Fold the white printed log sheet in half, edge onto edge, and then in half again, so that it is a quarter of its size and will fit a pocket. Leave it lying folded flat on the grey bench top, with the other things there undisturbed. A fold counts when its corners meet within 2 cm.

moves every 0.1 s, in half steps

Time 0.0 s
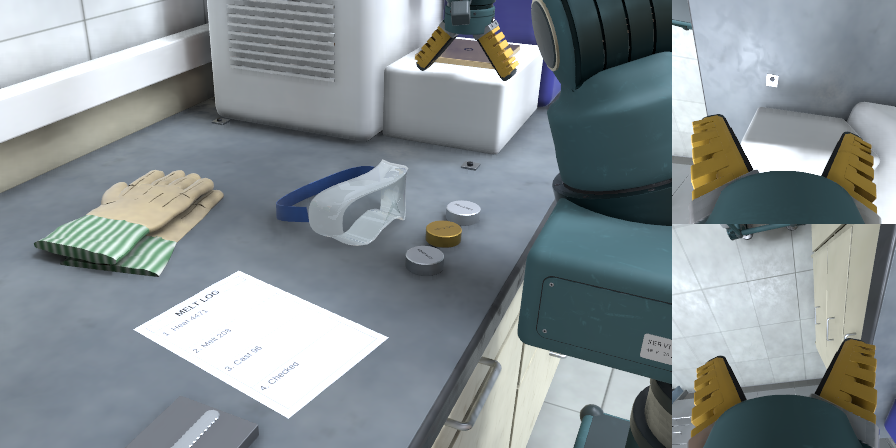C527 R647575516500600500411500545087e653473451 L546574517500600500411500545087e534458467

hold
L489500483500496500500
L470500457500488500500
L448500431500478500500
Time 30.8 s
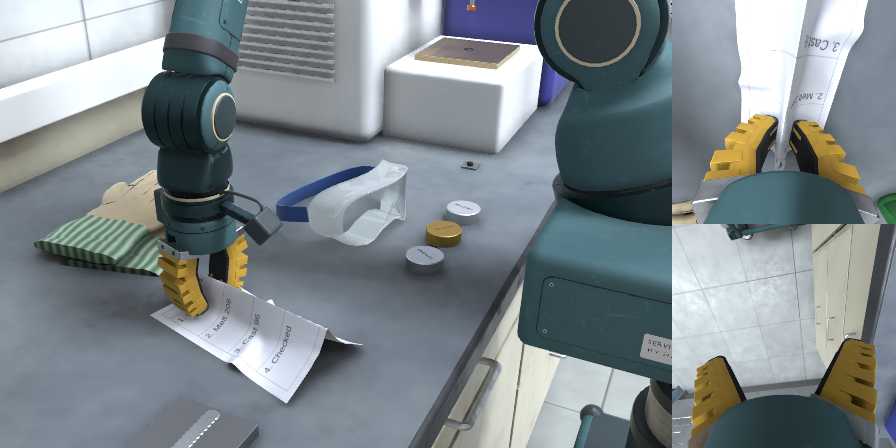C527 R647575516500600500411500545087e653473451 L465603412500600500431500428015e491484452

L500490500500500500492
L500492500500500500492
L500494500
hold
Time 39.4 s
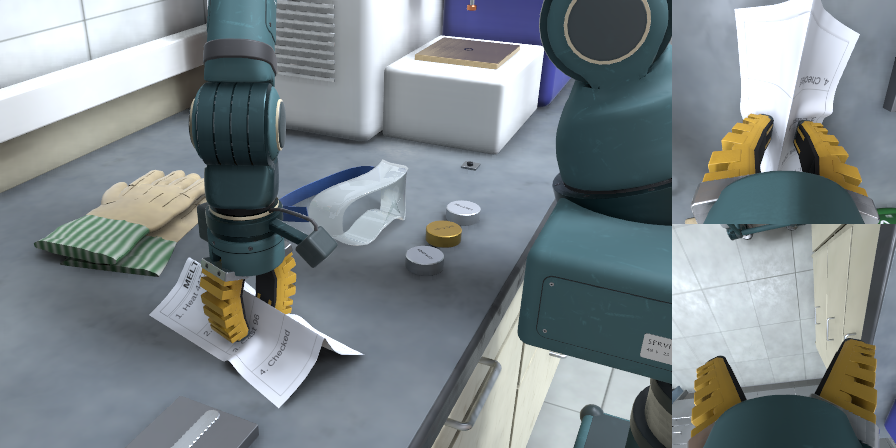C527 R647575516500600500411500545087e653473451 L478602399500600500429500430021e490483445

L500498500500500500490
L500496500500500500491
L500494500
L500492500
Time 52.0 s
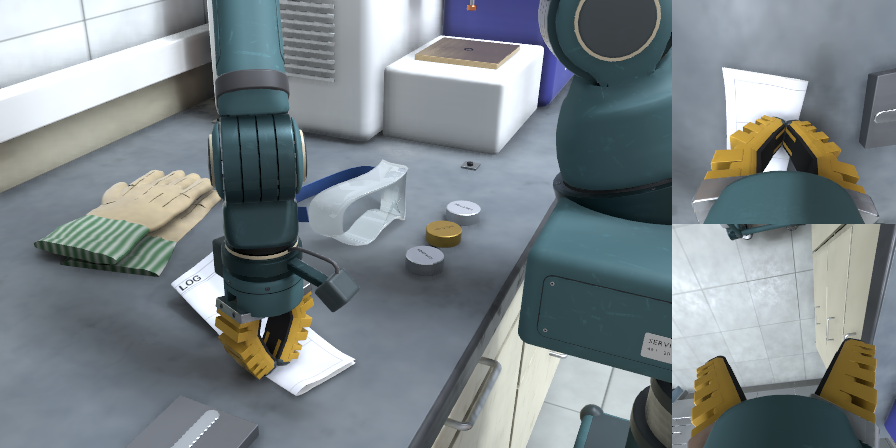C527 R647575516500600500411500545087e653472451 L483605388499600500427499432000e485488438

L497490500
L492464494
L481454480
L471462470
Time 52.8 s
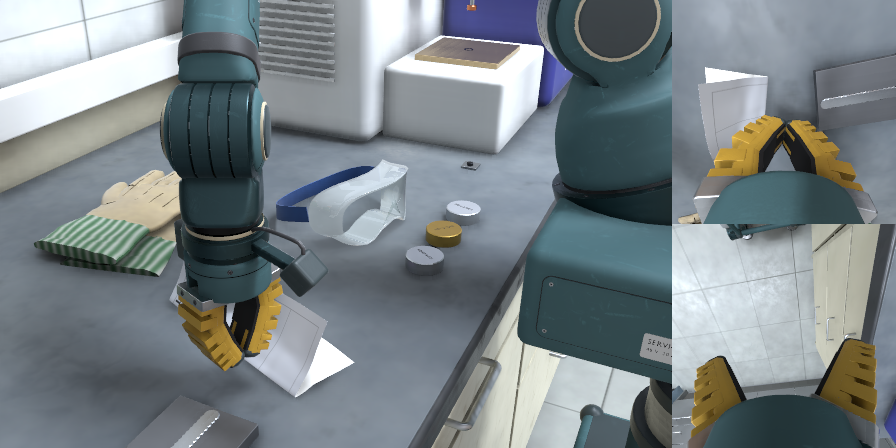C527 R647575516500600500411500545087e653473451 L478596379500600500427500432000e486485435

L548506484
L544512514
L533520526
L525530520
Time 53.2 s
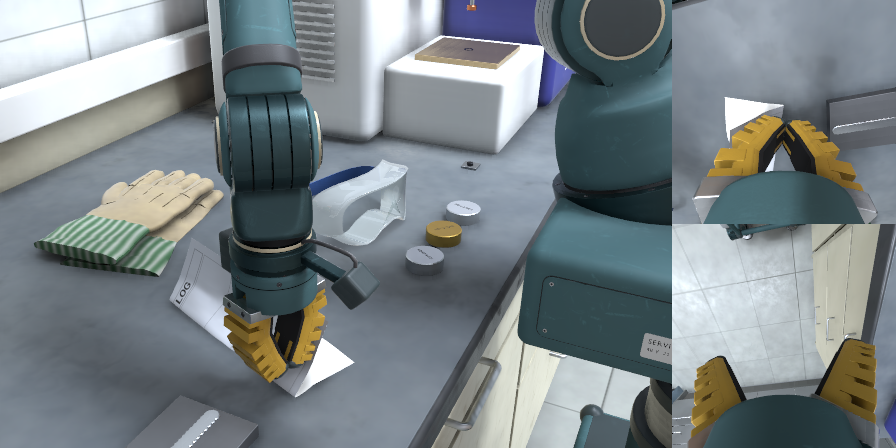C527 R647575517500600500411500545087e653473451 L487599379500600500427500432000e486484432

L517544515
L511550509e472546502
L506532506e480536508
L503514503500502500500e491518508
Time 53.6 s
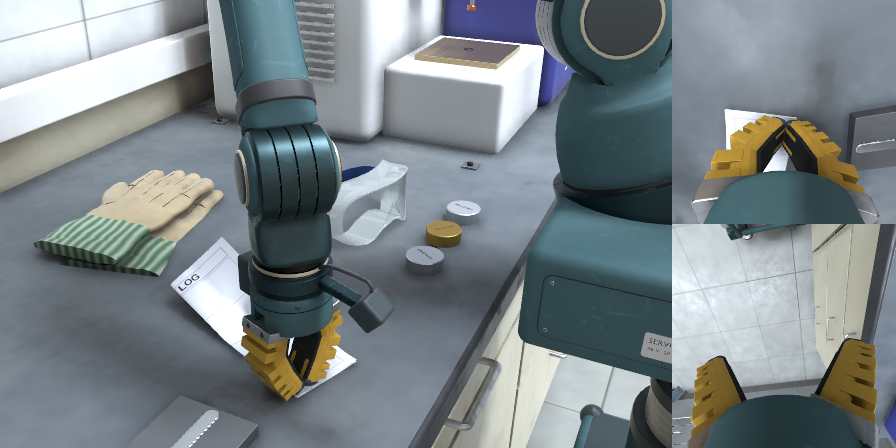C527 R647575517500600500411500545087e653472451 L490605381499600500427499432000e483490433

L497490500e503500511
L490464493
L479456481
L468460472
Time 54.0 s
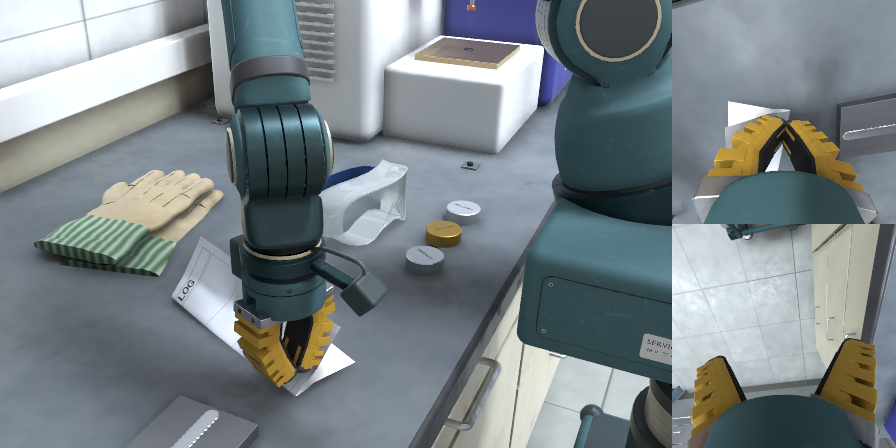C527 R647575516500600500411500545087e653473451 L488600380500600500426500432000e485487435

L455476479
L445488497
L437496530
L431498558
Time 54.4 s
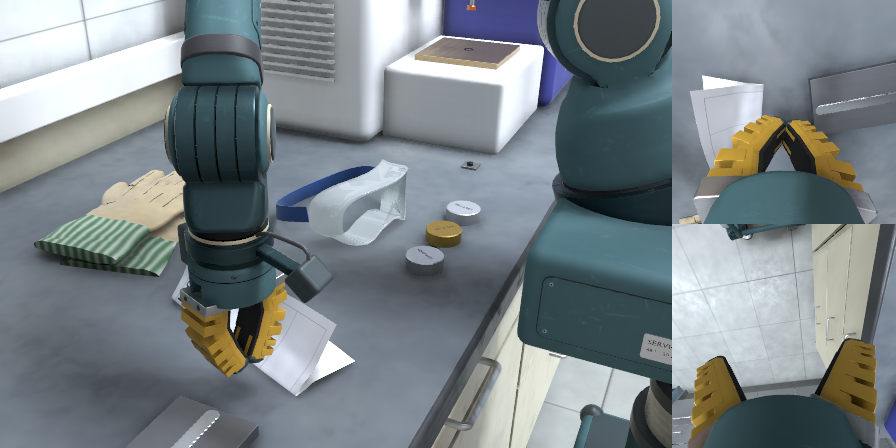C527 R647575516500600500411500545087e653473451 L476596380500600500426500432000e485487438

L429500573
L430500575
L445500561
L462502544
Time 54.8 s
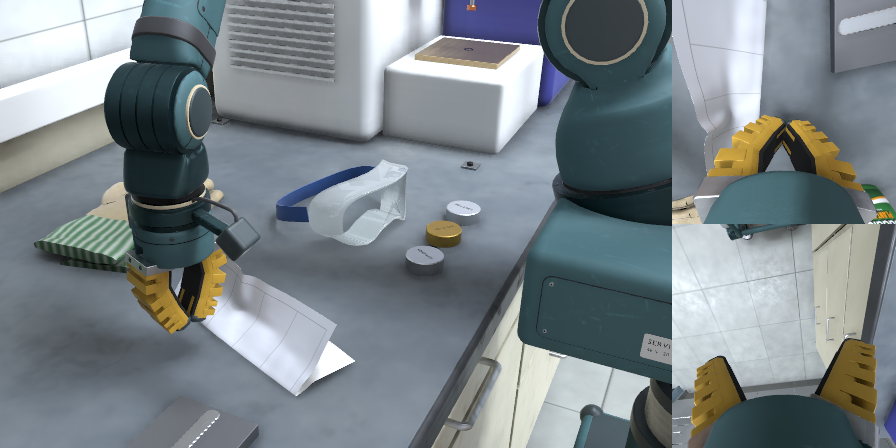C527 R647575516500600500411500545087e653473451 L462596395500600500426500432000e488486447

L481502524
L494500508
hold
hold
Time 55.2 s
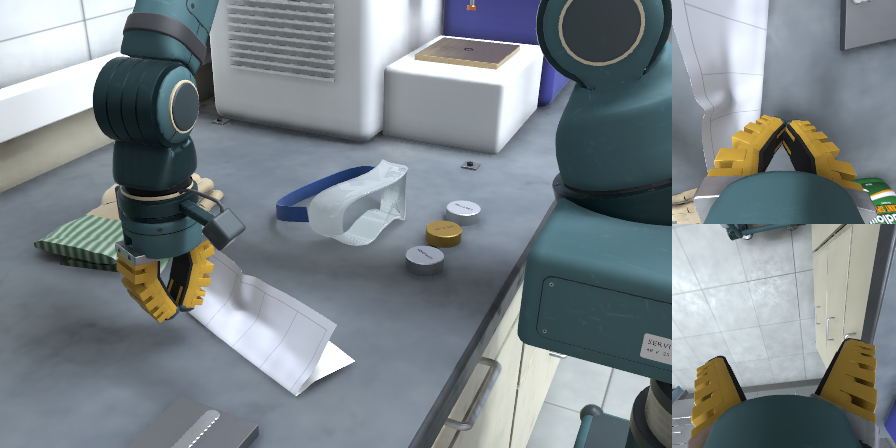C527 R647575516500600500411500545087e653473451 L460596398500600500426500432000e488487449

L521506522
L539514540
L539522538
L526530525
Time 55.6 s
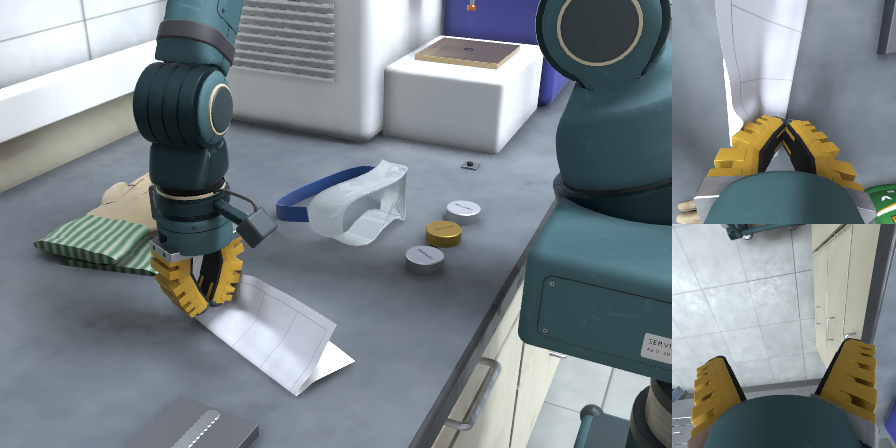C527 R647575516500600500411500545087e653473451 L466600404500600500426500432000e490484451

L517544515
L510548510
L506534506
L503514503
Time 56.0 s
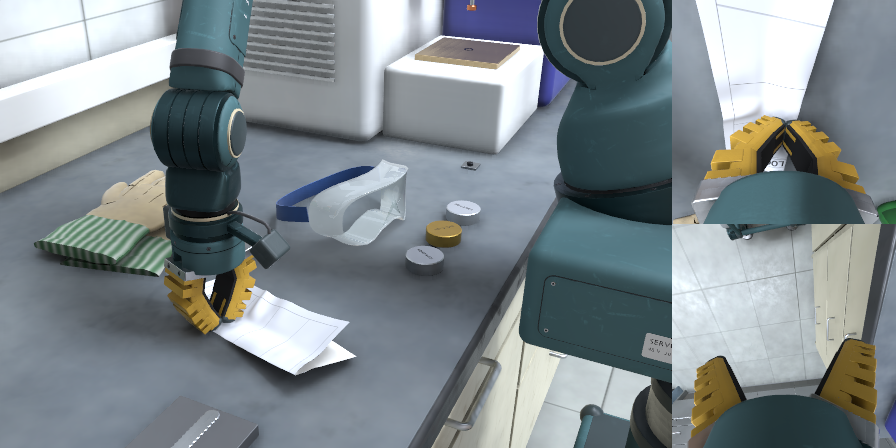C527 R647575516500600500411500545087e653473451 L468605406499600500427499432000e488488451

L499490499
L492466494
L481454480
L471460472
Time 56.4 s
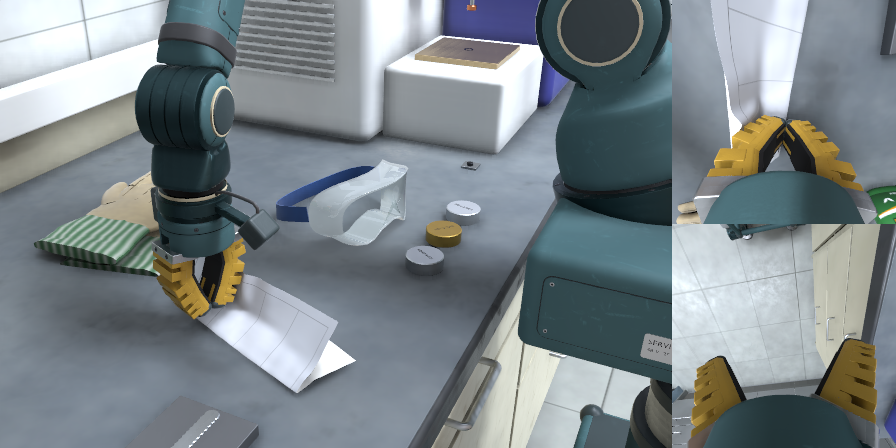C527 R647575516500600500411500545087e653473451 L465598403500600500426500432000e490484451

L465478475
L465490486
L464498518
L464500546
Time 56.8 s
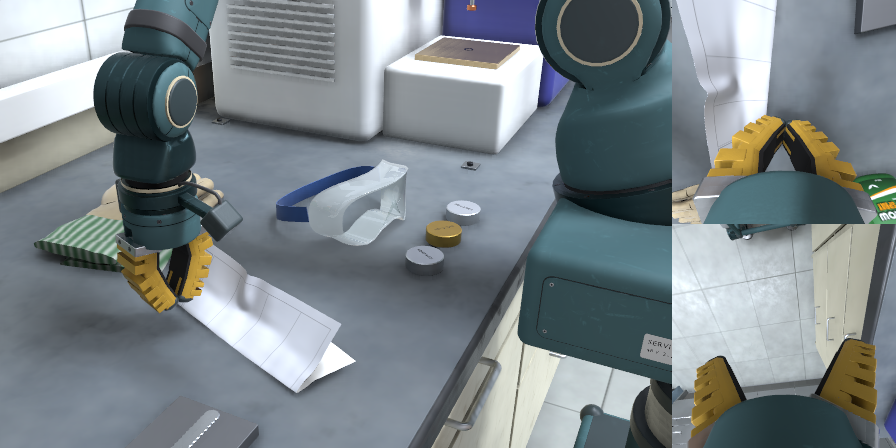C527 R647575516500600500411500545087e653473451 L457596404500600500426500432000e489486451

L485506553
L512512538
L523520527
L522528523
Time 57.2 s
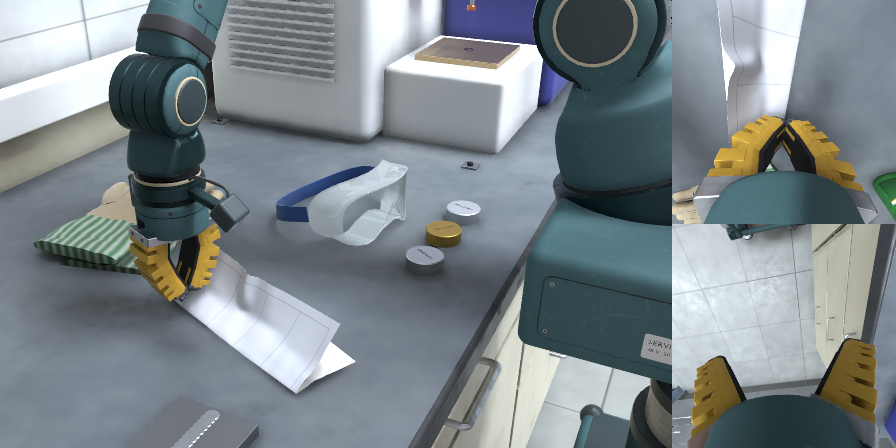C527 R647575516500600500411500545087e653473451 L459600412500600500426500432000e491485455

L515542516
L511550509
L506534503
L497502500
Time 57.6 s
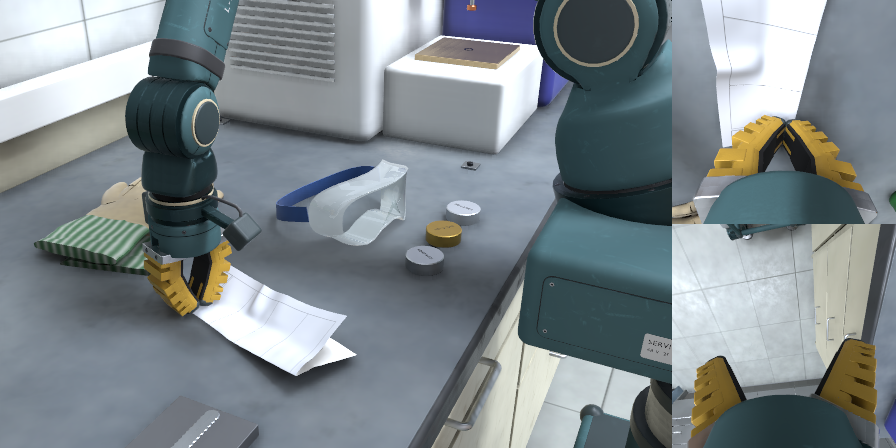C527 R647575516500600500411500545087e653473451 L461605413500600500426500432000e489488455

L499502499
hold
hold
hold
L497484497
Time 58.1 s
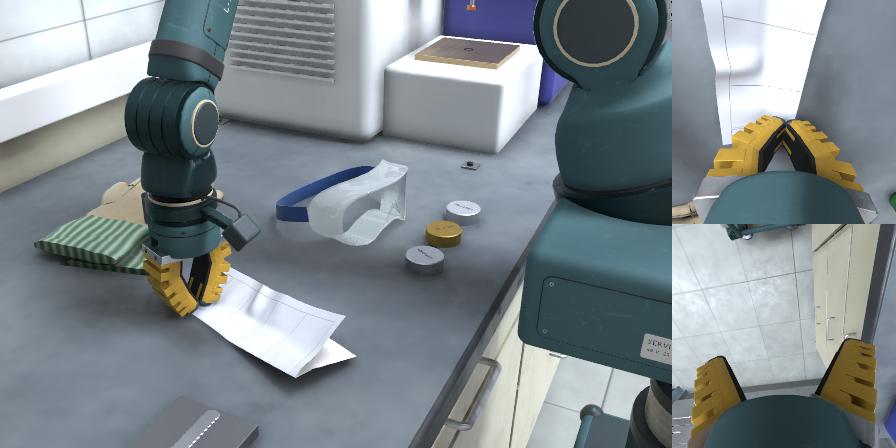C527 R647575516500600500411500545087e653473451 L461605413500600500426500432000e489488455

L493466493
L481460483
L472466474
L477470470
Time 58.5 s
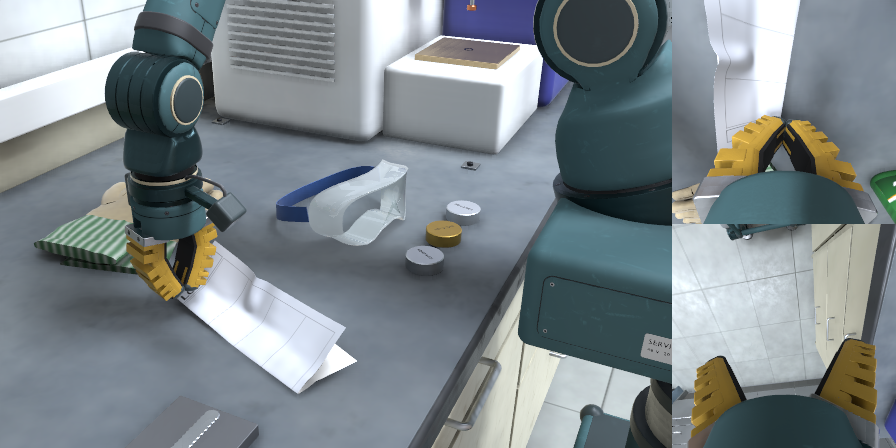C527 R647575516500600500411500545087e653473451 L457598410500600500426500432000e491485454

L486474474
L495484483
hold
hold
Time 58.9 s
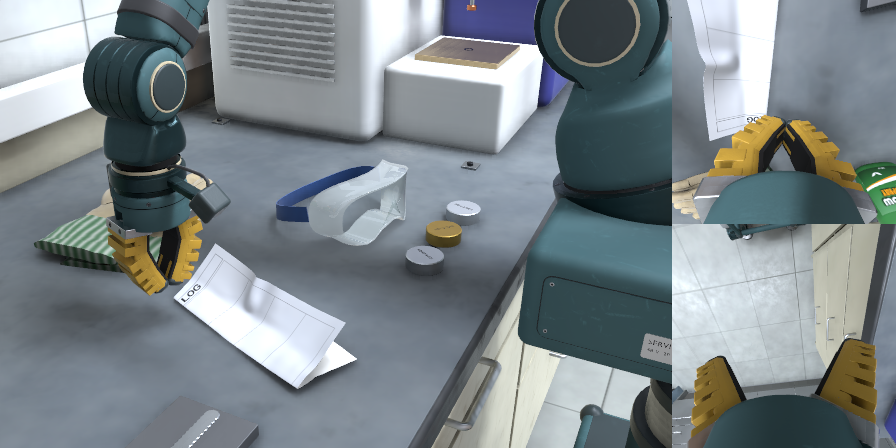C527 R647575516500600500411500545087e653473451 L455594406500600500426500432000e491484452

hold
hold
L509498495500480500510
L517494489500456500520
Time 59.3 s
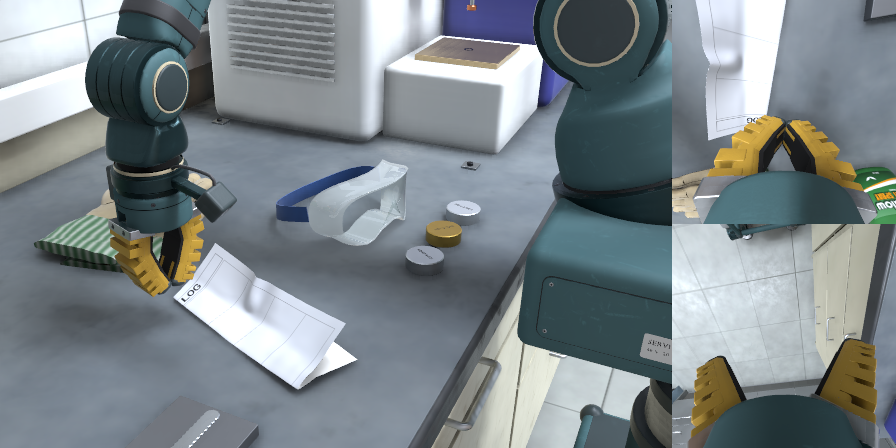C527 R647575516500600500411500545087e653473451 L457594405500600500434500425000e491484452

L524492482500438500500
L530492479500426500531
L534494478500418500500
L534494481500418500511e501504510
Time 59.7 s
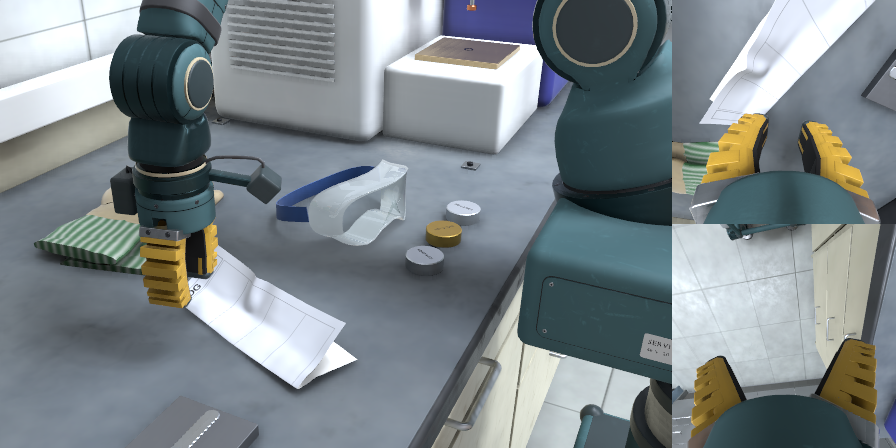C527 R647575516500600500411500545087e653473451 L463592401500600500484500401042e492483453

L533496482500420500500
L531498484500420500505
L533500482500418500500
L531500484500420500500
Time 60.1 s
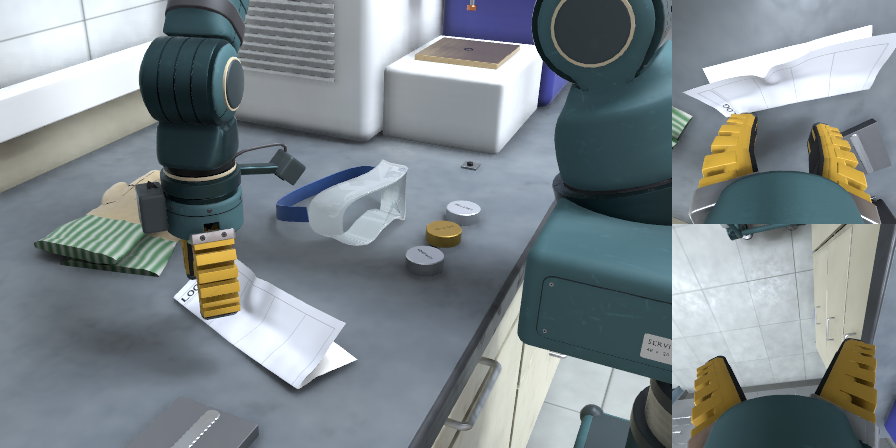C527 R647575516500600500411500545087e653473451 L470592397499600500543500410054e492484454

L526500489500434500500
L519502493500452500500
L510502496500474500500
L506500497501492499500
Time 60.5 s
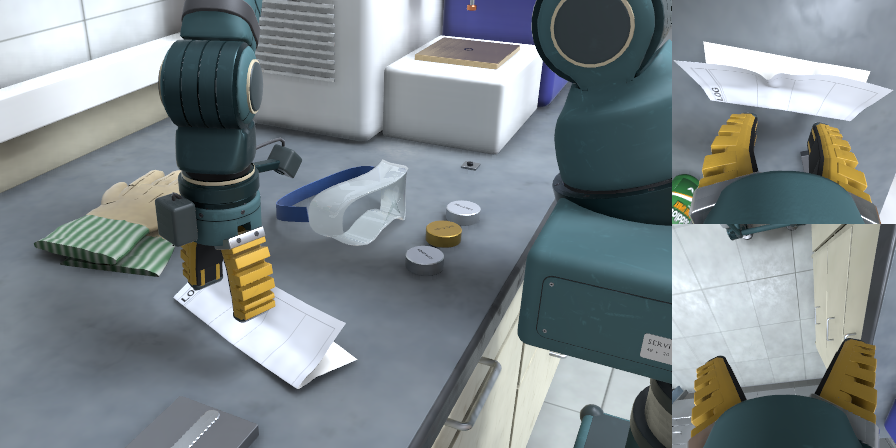C527 R647575516500600500411500545087e653473451 L474592396500600500568500426054e491485455

hold
L500500500500500500500
L499502501
L501516504
L503530506
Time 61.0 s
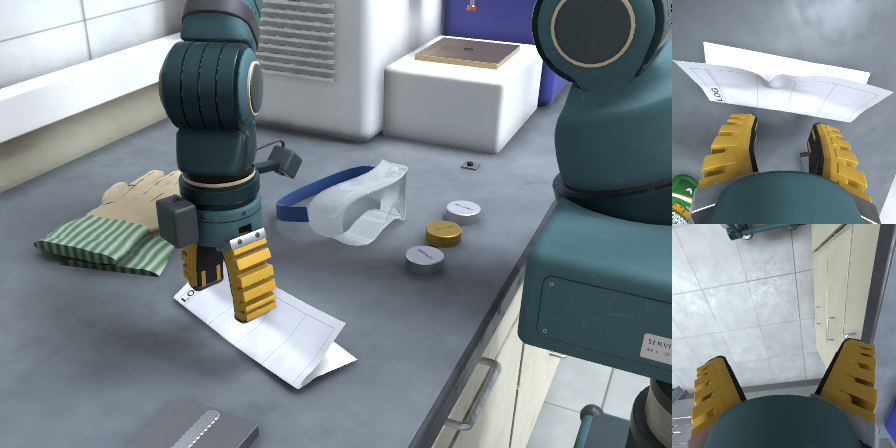C527 R647575516500600500411500545087e653473451 L474593396500600500568500427054e491486455

L507538507
L508538509
L508536509
L507532507
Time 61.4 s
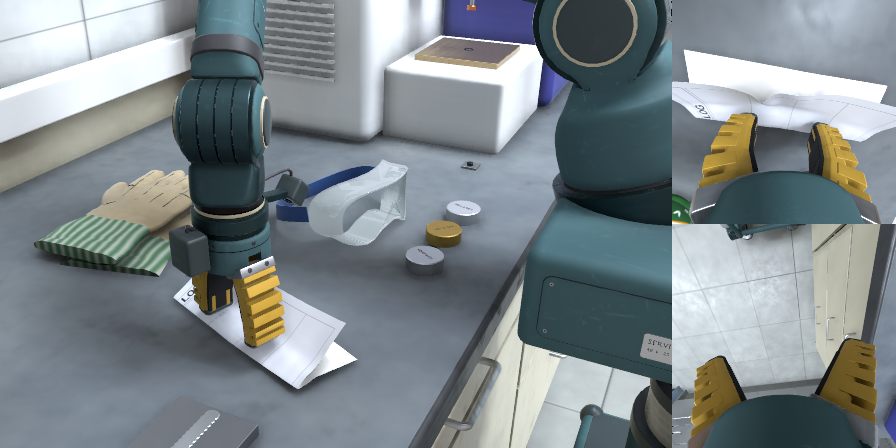C527 R647575516500600500411500545087e653473451 L475601398500600500568500427054e487491455

L504526504
L503522503500500500490
L501512501500500500490
L501508501500500500490
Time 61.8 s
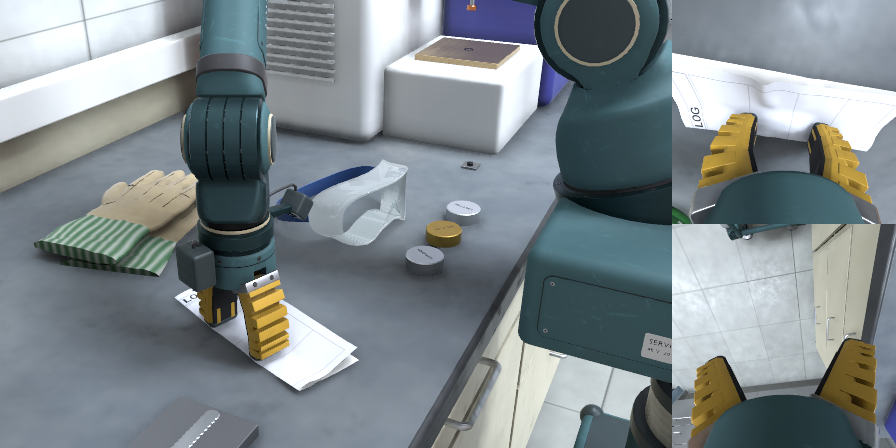C527 R647575516500600500411500545087e653473451 L476605399500600500568500427054e486494455

hold
L500508503500500500490
L500508503500500500490
L500508503501500499490
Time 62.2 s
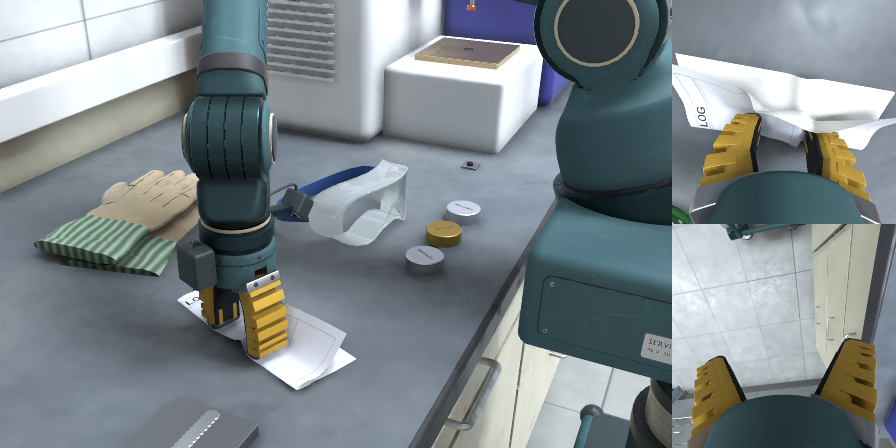C527 R647575516500600500411500545087e653473451 L476605398499600499568500427048e486493455

L500508503501500499490
L500508500500500500490
hold
L499508501500502500490
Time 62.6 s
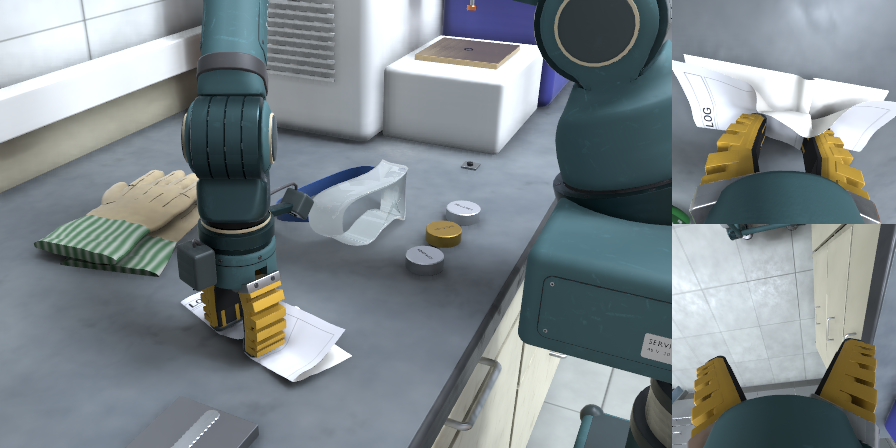C527 R647575516500600500411500545087e653473451 L476604398499600500568500427039e486493455

L500506503
L500500503500500500492
L501490501
L500478500500500500490
